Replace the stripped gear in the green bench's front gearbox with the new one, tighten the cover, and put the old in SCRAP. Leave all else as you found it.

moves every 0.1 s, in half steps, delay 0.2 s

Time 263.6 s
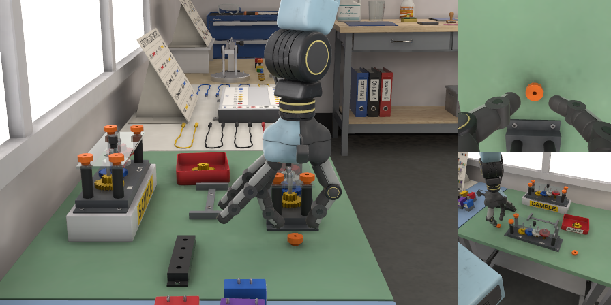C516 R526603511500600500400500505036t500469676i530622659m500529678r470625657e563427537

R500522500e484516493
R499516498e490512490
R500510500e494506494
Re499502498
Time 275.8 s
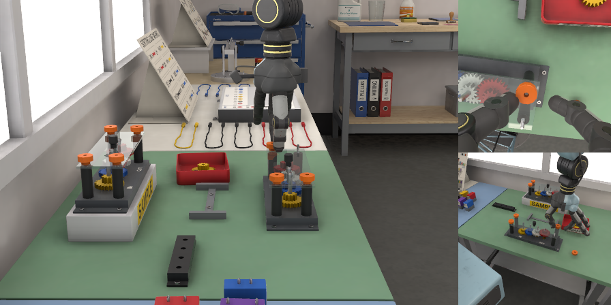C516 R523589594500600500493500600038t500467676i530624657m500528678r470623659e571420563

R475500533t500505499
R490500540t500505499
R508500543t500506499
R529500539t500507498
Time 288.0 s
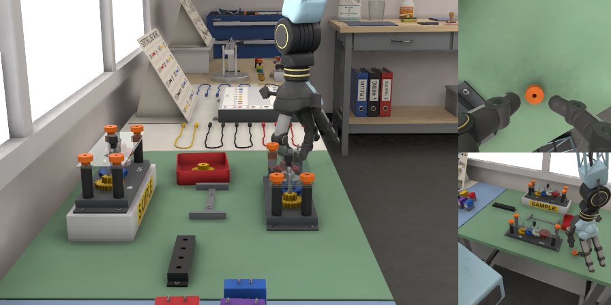C516 R537606619500600500567500574036t500469675i530624657m500529678r470624658e563432578

hold
hold
R500500500
hold
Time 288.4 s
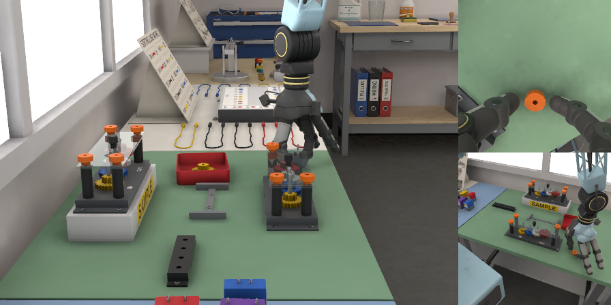C516 R537610618500600500567500574037t500469675i530624657m500529678r470624658e561434580

Rt500501500m500499500r500501499
Rt500504500m500496500
hold
Rt500504500m500496500
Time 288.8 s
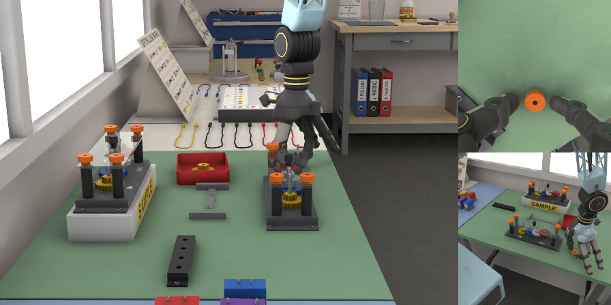C516 R537610619500600500567500574037t500469675i530624657m500529678r470623658e562434580

Rt500504500m500496500
Rm500496500
Rt500504500m500496500
Rm500496500
Rt500501500m500497499
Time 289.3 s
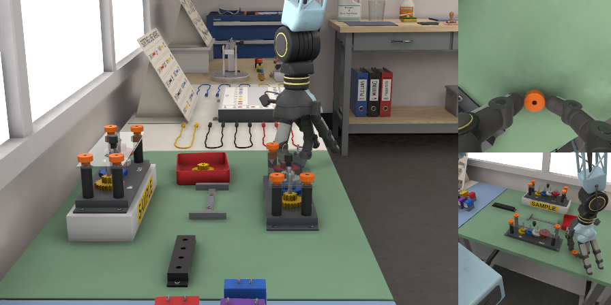C516 R537610618500600500567500574026t500474675i530624657m500523678r470623659e562434580

Rt500505498i500495505m500490496r500499501
Rt500509497i500493506m500484494r500495504
Rt500510496i500493506m500484494r500491507
R500496500500498500500t500511496i500490508m500484494r500491507
R500480500500486500500i500493505r500492506
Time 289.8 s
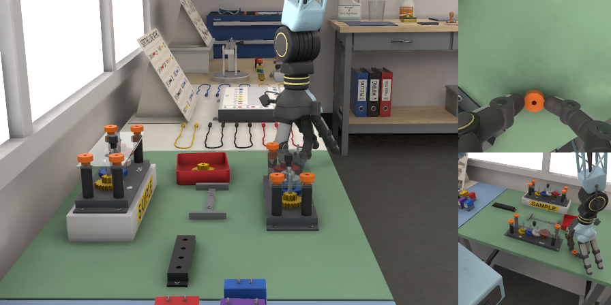C516 R537610618500600500567500574022t500475675i530622660m500521677r470621661e562434580

R500462500500466500500r500492505
R501446497500434500500t500510497i500497502r500493505
R501442493500408500500r500494504
R500444488500394500500
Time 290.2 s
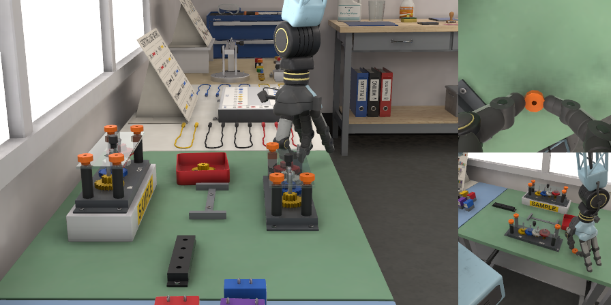C516 R536606619500600500558500581022t500476675i530608670m500521677r470610669e564431579

R499448487500392500500r500499500
R497454483500392500500
R500458479499392498500r500499500
R500462475499392498500m500484495r500496502
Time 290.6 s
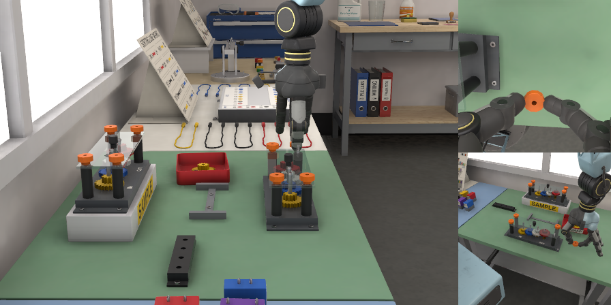C516 R537594616500600500490500600022t500476675i530606672m500521677r470604672e575422580

R498464471500392500500r500494503
R498468467500392500500
R499472462499392498500m500484494r500496502
R499478457499392498500r500496502
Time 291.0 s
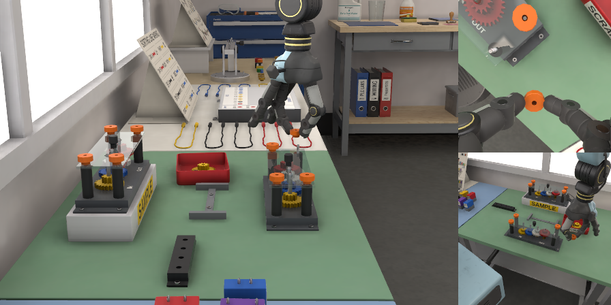C516 R536586612500600501422499563022t500476675i530606672m500521678r470602673e585415583

R498482455498392501500
R498484451498392501500
R498488446500396500500
R498494448499414498500
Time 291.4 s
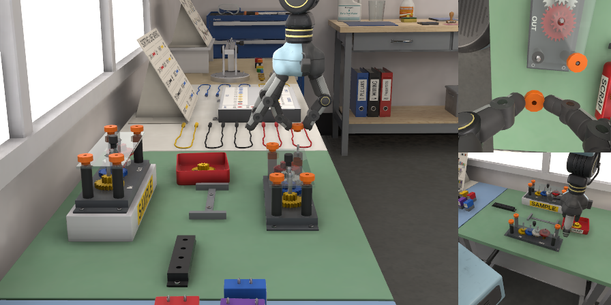C516 R536581603500600500401500489022t500476675i530606672m500521678r470597676e592412586

R499496457499436498500
R499498478500466500500
R500500491498488501500
hold
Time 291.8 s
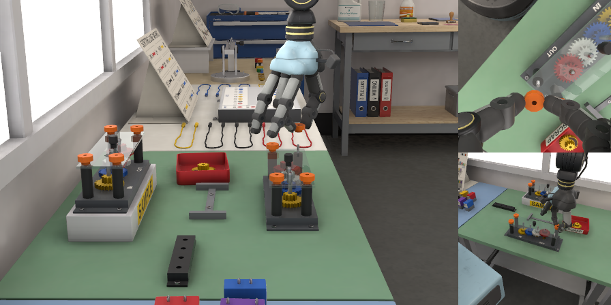C516 R535579593500600500427500432022t500476675i530606672m500521678r470596676e595411587

hold
R500516500
R499532498
R497538499
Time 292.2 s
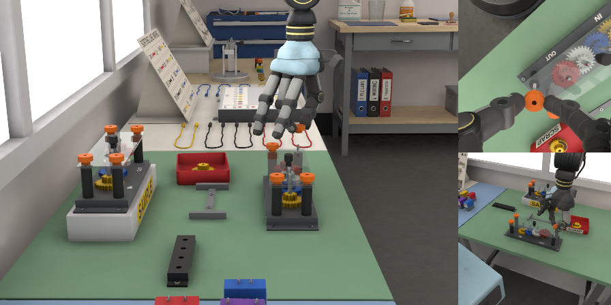C516 R535579592500600500431500428022t500476675i530606672m500521678r470596676e595411588

R500530500
R502524499
R500520500
R500512500
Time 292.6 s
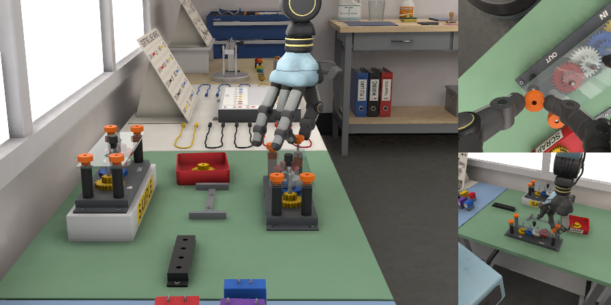C516 R535586591500600499430500428022t500476675i530606672m500521678r470596676e590415590

R500504500
hold
hold
R500500500500542500500
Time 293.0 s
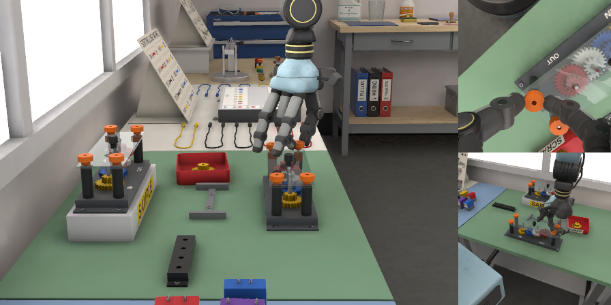C516 R535589591500600499430500428022t500476675i530606672m500521677r470596676e588416590

R500500500500586500500
R498500501502606499500
R499500503500606500500
R501500502500606500500
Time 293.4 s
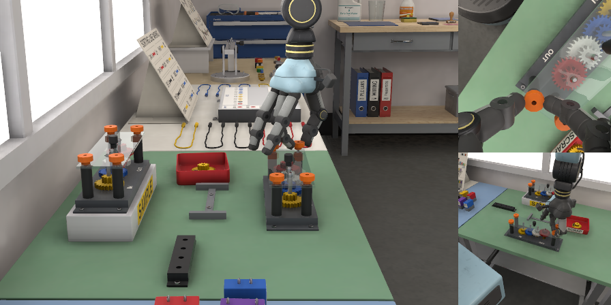C516 R535589592500600499413499451022t500476675i530606672m500521677r470596676e586416586

R501500502500606500500
R500500500500606500500
R500500500500606500500
R501500502499606498500
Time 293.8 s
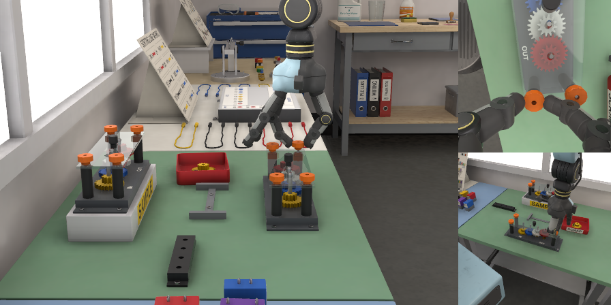C516 R535589592500600500404500526022t500476675i530606672m500520677r470596676e582415577

R501500502499604498500
R501500502502604499500
R501500502502598499500
R500500500500562500500
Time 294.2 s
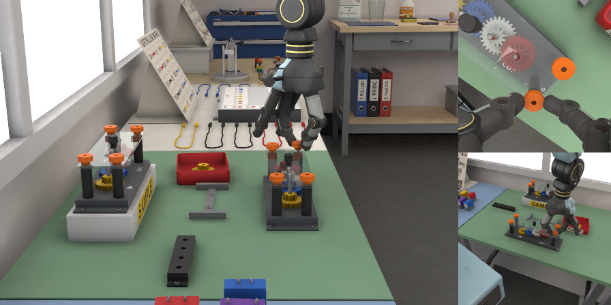C516 R535589592500600499441501581022t500476675i530606672m500520677r470596676e579415568

R500500500500524500500
hold
hold
R497500504t500509497i500501499m500489496r500499500
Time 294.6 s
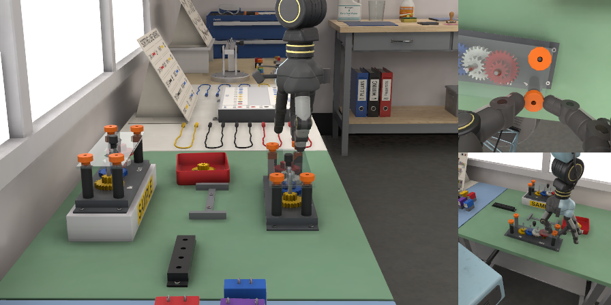C516 R536589592500600499494501600022t500475675i530606672m500520677r470596676e577416562

R492500507t500503499i500501500m500496499
R481500515t500499500i500501500m500501500r500501500
R471500526r500501500
R468502534m500502500
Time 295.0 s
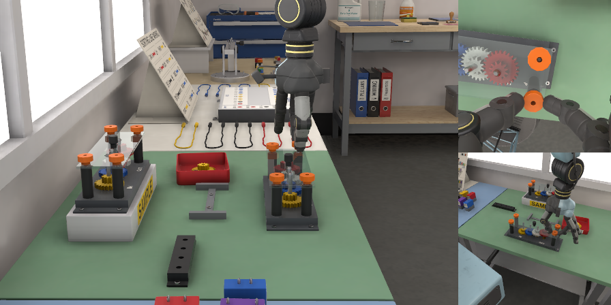C516 R535589592500600499494501600022t500474676i530604673m500520677r470595676e576416562

R475502537t500504499m500502500
R493500541t500503498m500504500
R511500540m500504500
R528500534
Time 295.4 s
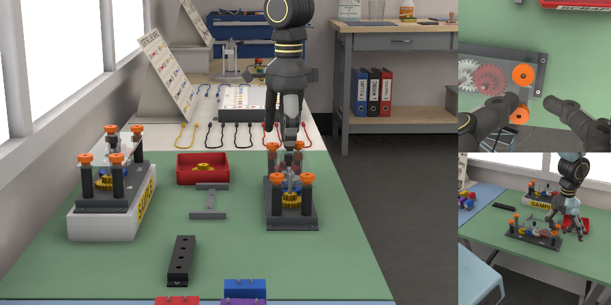C516 R529589597500600499495501600030t500468677i530605672m500521677r470596676e574418564

R539500524
R549500509
R547500494t500497501
R537502477
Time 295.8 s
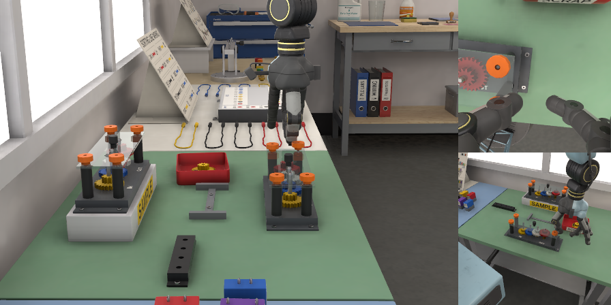C516 R533588604500600499495500600029t500473674i530605672m500525677r470596676e575418568

R522500462t500497501
R501500456i500506496m500502500r500508496
R483500461t500497501
R469500474
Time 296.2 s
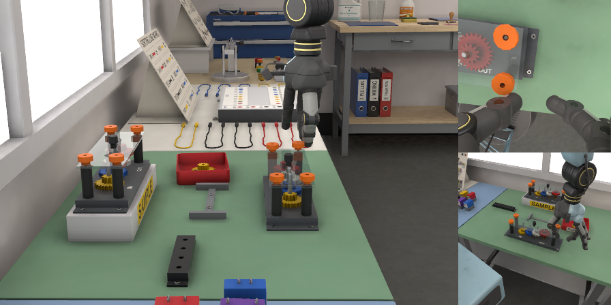C516 R540589602500600499494501600030t500472675i530605672m500525677r470596676e579415568

R460500486t500497501i500503498
R455500498
R459500509t500503500
R465500520t500504499
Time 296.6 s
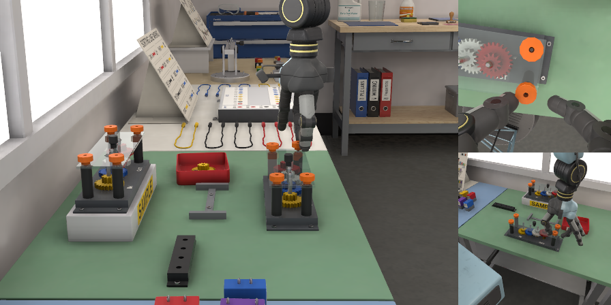C516 R538589594500600499494501600037t500467676i530610669m500527677r470604672e577416563

R474500531t500506499e492510518
R489500538t500507498e499506528
R507500542t500508498
R528500537t500508498
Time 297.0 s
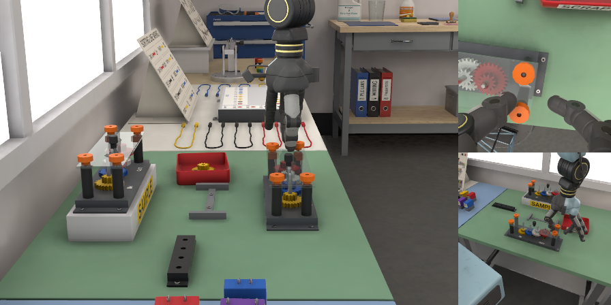C516 R530589597500600500494500600039t500465677i530611668m500527677r470604672e574418564

R539500529t500506499
R552500512
R548498496
R536500478t500497501i500506496r500509494
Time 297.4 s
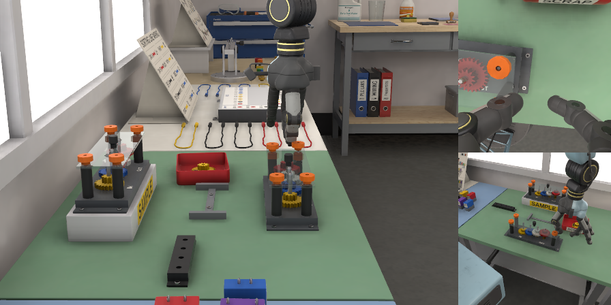C516 R533589604500600500495500600029t500475674i530611668m500527677r470604672e576418569

R522500465t500496501i500507495r500512491
R500500459m500501501r500513491
R483500461t500496501i500506495r500511491
R468500472i500506494
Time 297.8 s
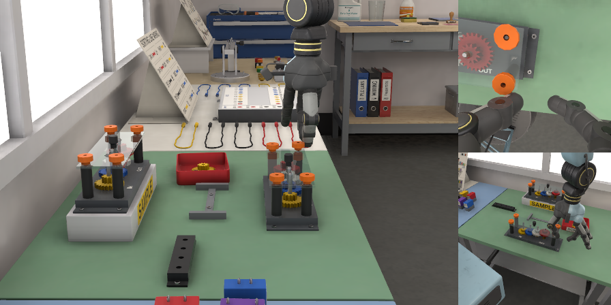C516 R541589601500600500494500600031t500473675i530615666m500527677r470611668e579415569

R459500484t500496501r500504497
R455500498
R459500509
R464500522t500504500i500501500
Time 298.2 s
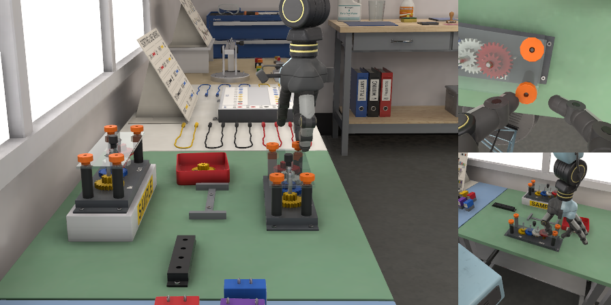C516 R538589594500600500493501600037t500468676i530620661m500528678r470621660e577416564

R474500531t500505499i500500501
R490500540t500506499i500500501
R510500543t500506499
R526500538t500507499
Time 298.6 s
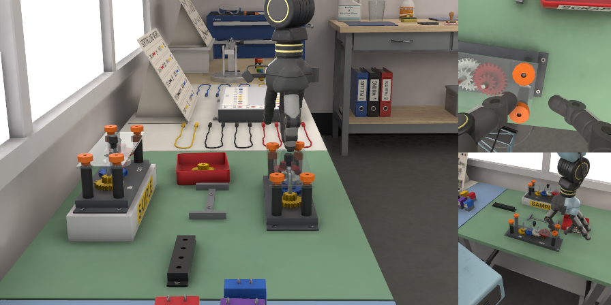C516 R530589596500600500494500600040t500465677i530624658m500528678r470622659e574418564

R541500528t500506499
R555500513
R551500497
R536500478t500497500i500502498r500501499
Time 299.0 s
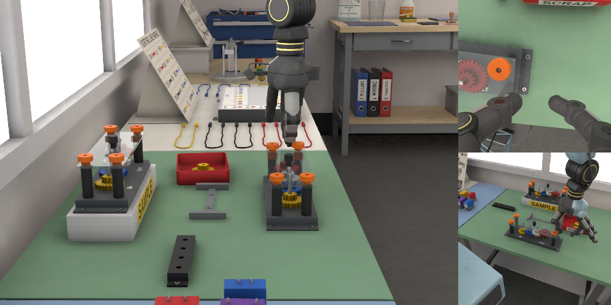C516 R533589604500600500495500600031t500474675i530621660m500528678r470622659e576418569

R522500465t500496501i500503497
R500500459i500504496r500502498
R483500461t500496501r500503497
R469500474
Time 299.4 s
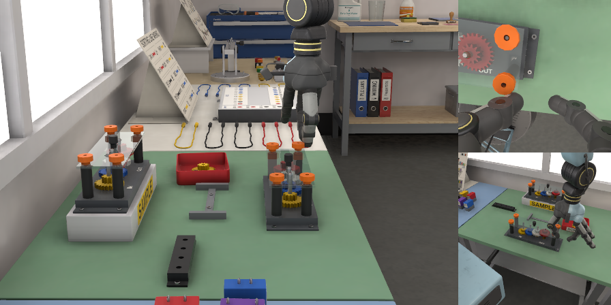C516 R541589600500600500494500600032t500473675i530621661m500528678r470622660e579415569

R460500486t500496501
R456500499t500499500i500505496r500504496
R459500509
R466500521t500503499i500503497r500503498
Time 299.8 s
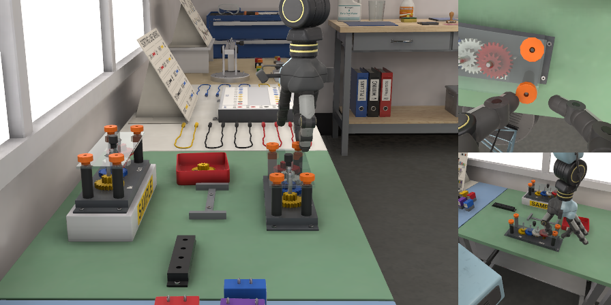C516 R537589594500600500493500600038t500467677i530621661m500528678r470621660e577416564

R474500531t500505499
R490500540t500506498
R508500543
R526500538t500507498
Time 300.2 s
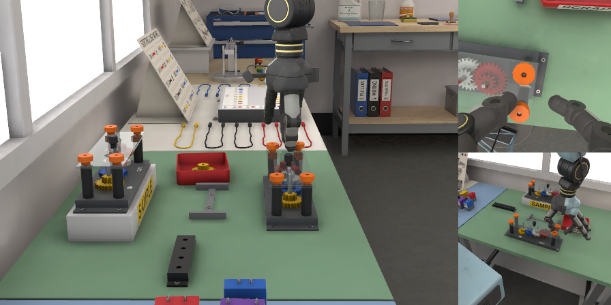C516 R530589597500600499494501600040t500465677i530624657m500528678r470623659e574418564

R542502529t500506499
R552502512
R549500498t500499501
R536500478t500497501
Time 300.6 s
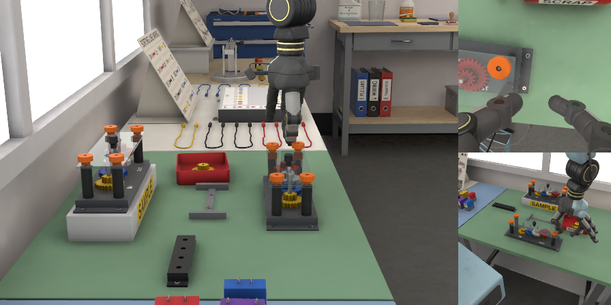C516 R531589604500600500495500600032t500473675i530624657m500528678r470624657e576418569

R523500464t500497501
R502500458
R483500461t500497501
R469500474t500497501
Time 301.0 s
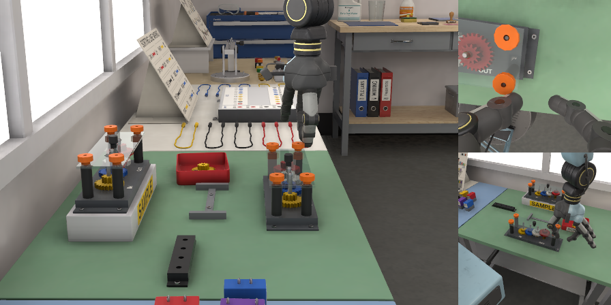C516 R541589600500600500494500600032t500473675i530624657m500528678r470624657e579415569

R462500485t500497501
R470500496t500499500
hold
Rt500503499
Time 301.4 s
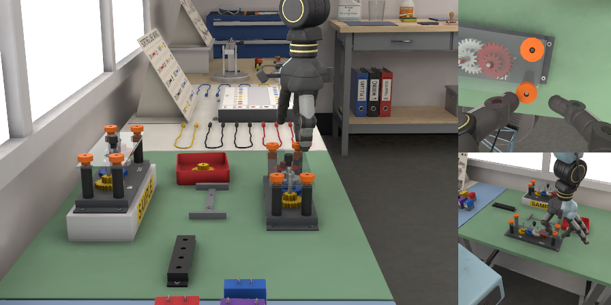C516 R537589594500600500493500600038t500467677i530624657m500528678r470624657e577416564

hold
R496500505t500504499
R485502506t500505499
R474502510
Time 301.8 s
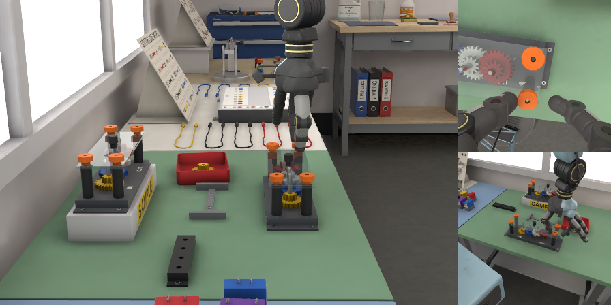C516 R535589594500600499494501600039t500466677i530624657m500528678r470624657e577416563

R469502522t500506499
R473502533t500507498
R490500540
R510500543t500508498
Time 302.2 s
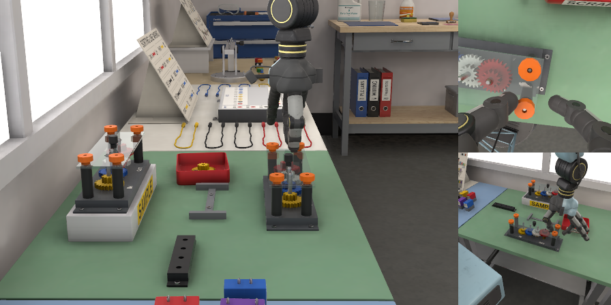C516 R531589595500600499494501600038t500466677i530624657m500528678r470624657e575417563

R529500539
R542502529t500505499
R550502511t500501500
R546500497t500499501
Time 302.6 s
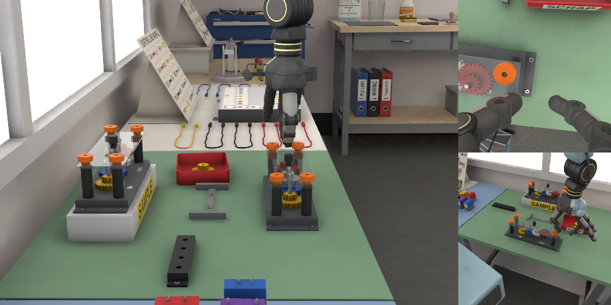C516 R530589602500600500494500600033t500472675i530624657m500528678r470624657e575418568

R537500479t500496501
R522500465t500495501
R500500459r500501499
R483500461
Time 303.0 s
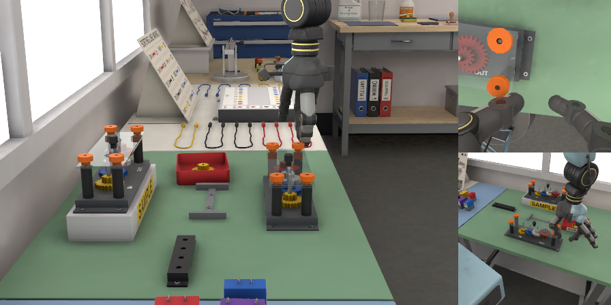C516 R540589603500600500494500600031t500474675i530624657m500528678r470624657e579416570

R469500474t500497501
R462500482500498500500t500497501
R471502484501488502500
R488504482501472502500
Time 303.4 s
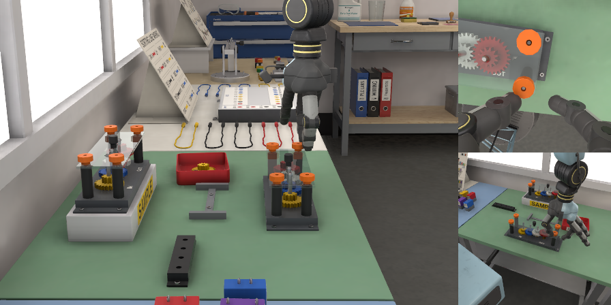C516 R539589595500600499494501600036t500469676i530624657m500528678r470625657e578415565

R499500487500450500500t500502500
R502498495500430500500
R500498500500420500500
R501500502500418500500
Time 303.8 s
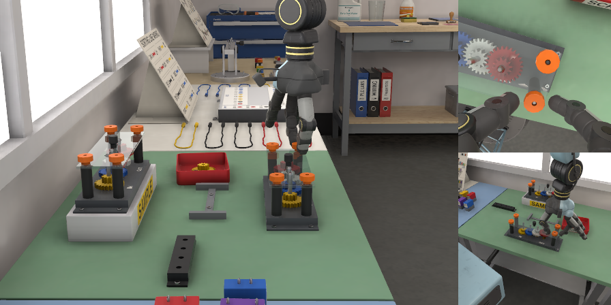C516 R535589591500600500474500596037t500468676i530624657m500528678r470625657e577416564

R500500500500418500500
R500502500500424500500
R500502500498452501500
hold
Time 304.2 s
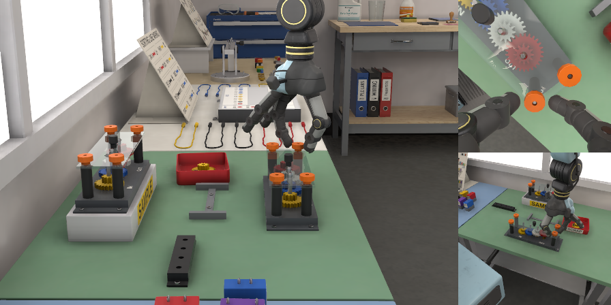C516 R535589591500600500424500565036t500469676i530624657m500528678r470625656e580415571

hold
hold
Rt500504500m500496500
R501500502t500506500m500494500
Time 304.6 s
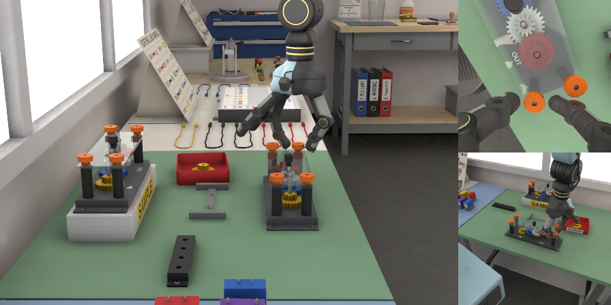C516 R535590591500600500412500547036t500469676i530624657m500528678r470625656e581415574

Rt500506500
Rt500506500m500494500
R502500499t500506500m500498500
Rt500510497i500497502m500485495r500497503
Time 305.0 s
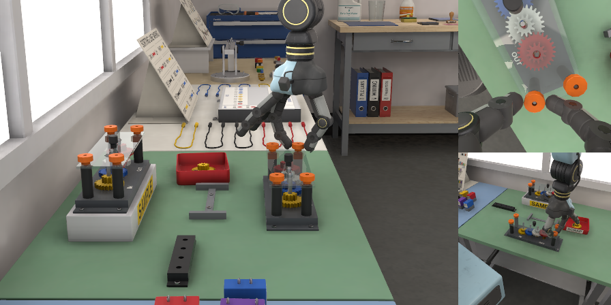C516 R535590591500600500412500548028t500473676i530624657m500524678r470625656e581415574

Rt500518492i500493506m500471487r500493506
Rt500525488i500492506m500459478r500493506
R500498500500524500500i500492506m500460479r500492506
R500498500500566500500t500525488i500492506m500459479r500492506
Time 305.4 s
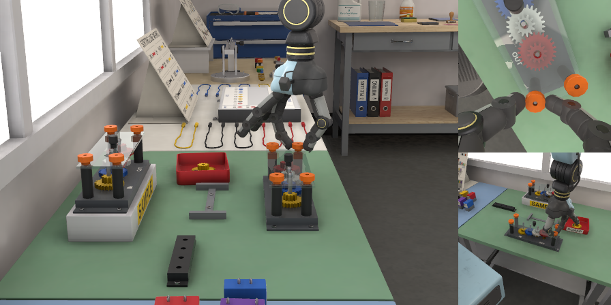C516 R536590591500600500412500548022t500477676i530621659m500522678r470622659e581415574

R498498501500600500500i500492505r500492506
R500498500499612498500i500492505r500492505
R500498500499612498500i500492505r500492505
R500498500502612499500i500492505m500460480r500492505
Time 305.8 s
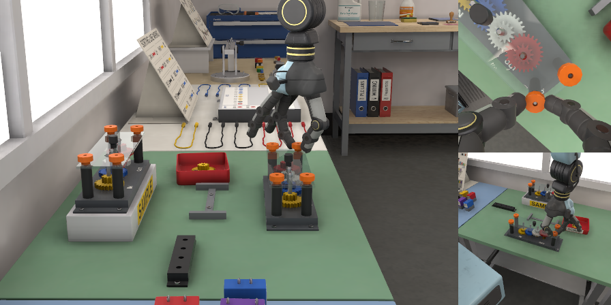C516 R535590591499600500439500579020t500478675i530611667m500521678r470613666e579415570

R500498500502612499500i500492504r500492505
R500498500500612500500i500492504r500492504
R501498502500596500500i500493504
R501498502500570500500r500496502
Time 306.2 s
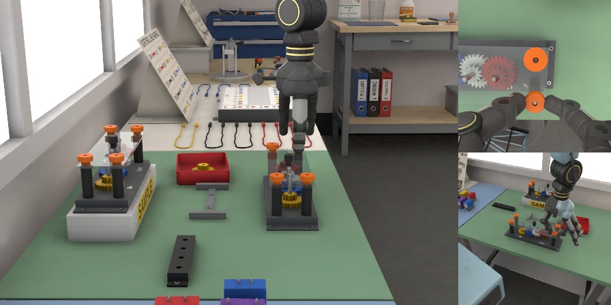C516 R535590591500600500516500599020t500478675i530602673m500521678r470603672e575417559

R500498500500552500500r500496502
R501498502500544500500
R500498500500544500500
R500498500500544500500
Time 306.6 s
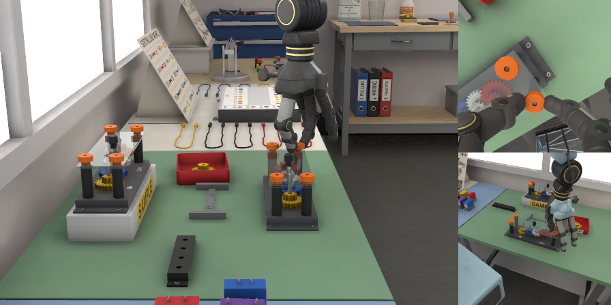C516 R535590591500600500563500577020t500477675i530596676m500521678r470597675e572418552

R501498502500544500500
R500498500500544500500
R500498500500544500500
R500498500500544500500
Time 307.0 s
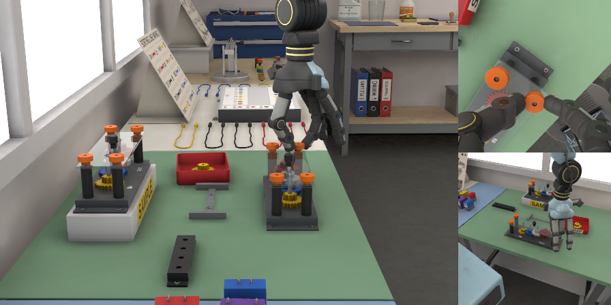C516 R535590591500600500587500550020t500477675i530595677m500521678r470595677e570420547

R500498500500546500500
R502498499500546500500
R502498499500538500500
R500498500500528500500
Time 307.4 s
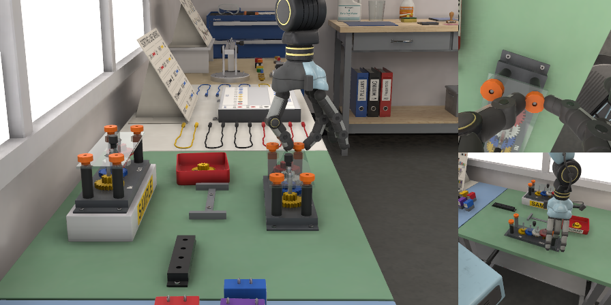C516 R535590591500600500597500524020t500477675i530595677m500521678r470595677e568421542

R501498502500520500500
R500500500500492500500
hold
hold
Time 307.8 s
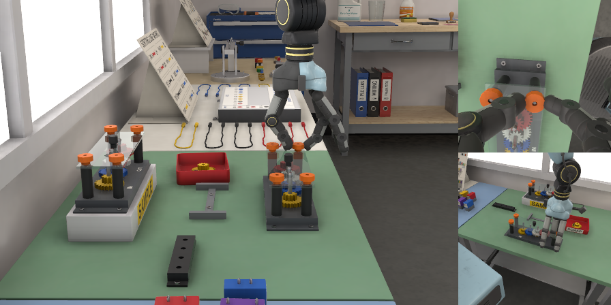C516 R535590591500600500600500500020t500477675i530595677m500521678r470595677e567423539

hold
hold
Rt500513495m500479492
Rt500501500m500499500
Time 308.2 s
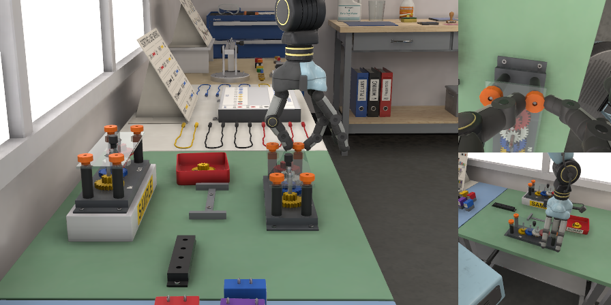C516 R535590591500600500600500506020t500477675i530595677m500521678r470595677e567422540

Rt500499500m500501500
hold
Rt500499500
Rm500500499
Rt500496500m500503500
Rm500504500
Rt500496499m500503500
Rt500497499m500501500
